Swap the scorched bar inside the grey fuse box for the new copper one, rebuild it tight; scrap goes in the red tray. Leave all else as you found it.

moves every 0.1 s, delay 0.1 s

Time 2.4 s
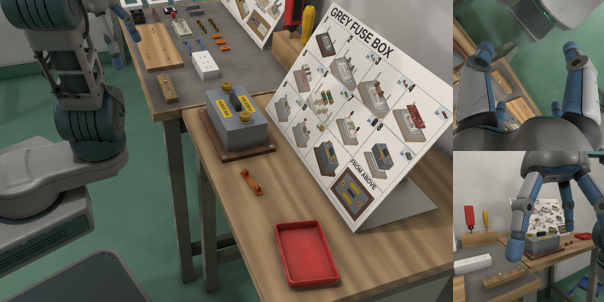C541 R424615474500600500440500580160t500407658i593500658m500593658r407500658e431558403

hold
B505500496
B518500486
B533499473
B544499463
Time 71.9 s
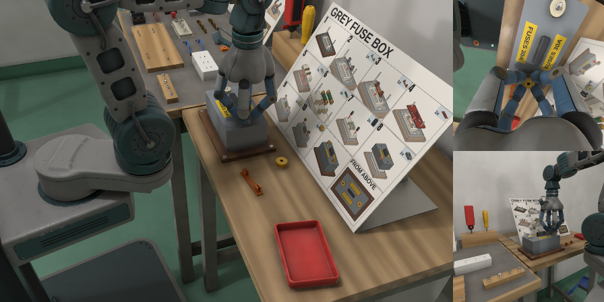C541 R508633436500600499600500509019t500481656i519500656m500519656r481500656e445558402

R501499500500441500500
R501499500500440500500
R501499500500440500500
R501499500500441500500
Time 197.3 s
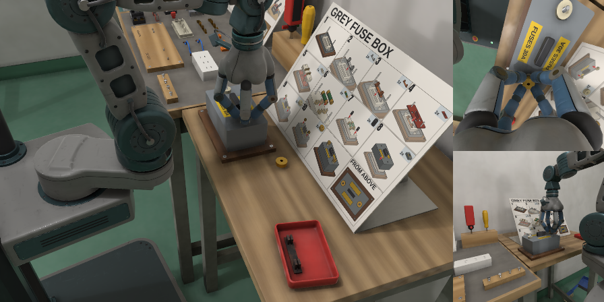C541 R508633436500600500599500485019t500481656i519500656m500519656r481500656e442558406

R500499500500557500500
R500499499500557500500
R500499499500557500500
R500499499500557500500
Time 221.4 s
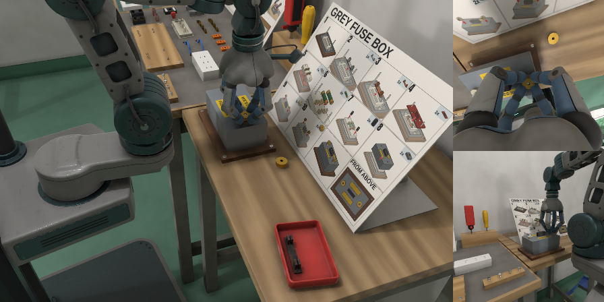C541 R508634436500600500432500426017t500482656i518500656m500518656r482500656e437559420

hold
hold
R500495500500497500500t500512494i479500488m500479488r521500488
R500492500500490500500t500499500i501500500m500499500r501500500
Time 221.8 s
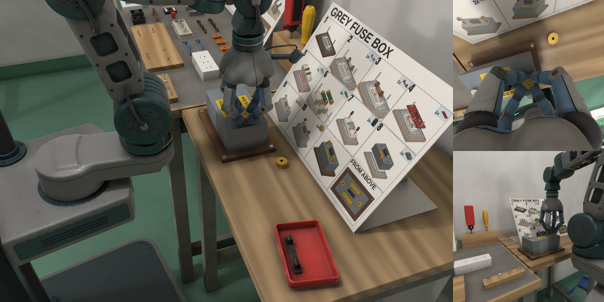C541 R508634436500600500433500426017t500482656i518500656m500518656r482500657e438559420

R500490500500471500500t500498500i502500500m500502500r498500500
R500489500501451499500t500498500i502500500m500502500r498500500
R500494499501442500500m500501499r499500499e504500480
R499499499500440500500t500498501i503500500m500503500r496500500e506499479
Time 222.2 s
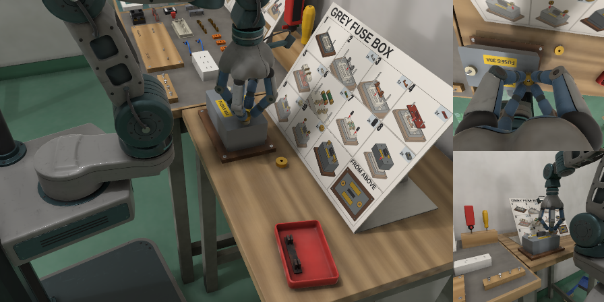C541 R508631436500600500477501403021t500479656i520500657m500520657r480500657e438559417

R499501500500440500500t500498501i503500500m500504500
R500501500500440500500t500497501i503500501m500503501
R500502500500440500500m500503501r498500501
R500504500500440500500i502500501
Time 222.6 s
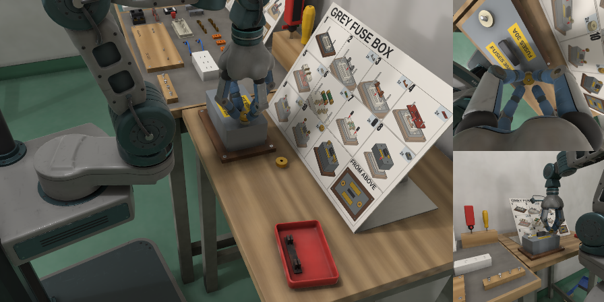C541 R508631436500600500569500427028t500476657i523500657m500524657r476500657e441558408

R500506500500440500500
R500507500500444500500
R500504500500464500500
R500501500500486500500
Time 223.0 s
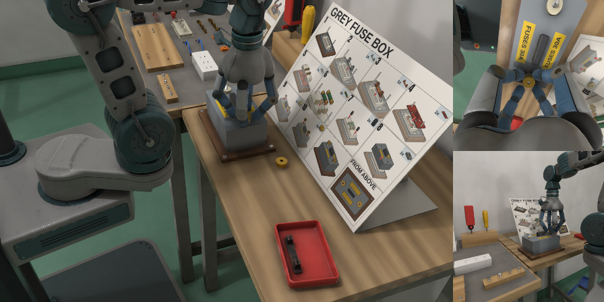C541 R508633436500600500599500490030t500476657i524500658m500524657r475500658e443558404

hold
R500500500
hold
Rt500511500i488500500m500488500r513500500
R500501500500501500500
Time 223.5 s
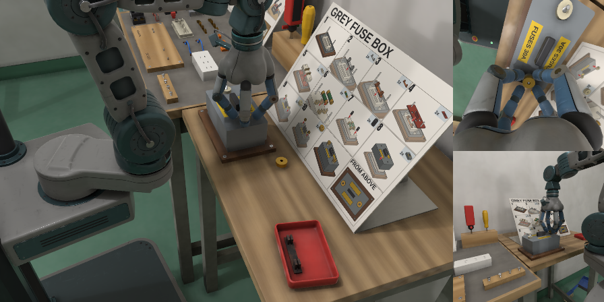C541 R508633436500600500600500495029t500476657i524500658m500524657r476500658e443558404

R500501500500507500500t500509501i491500500m500491500r509500500
R500501500500517500500t500506495i488500492m500488492r512500492e501501501
R500502500500527501500t500516488i472500480m500472480r528500480
R500502500500534500500t500525480i461500468m500460468r540500467
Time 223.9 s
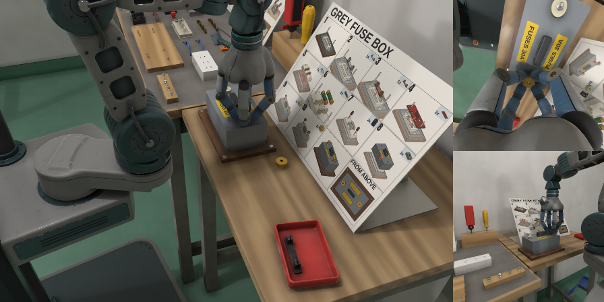C541 R508633436500600500599500484020t500481659i520500659m500520660r480500660e443558404

R500500500500538500500t500525483i461500470
R500499500500538500500r539500470
R500499500500533500500
R500499500500524500500
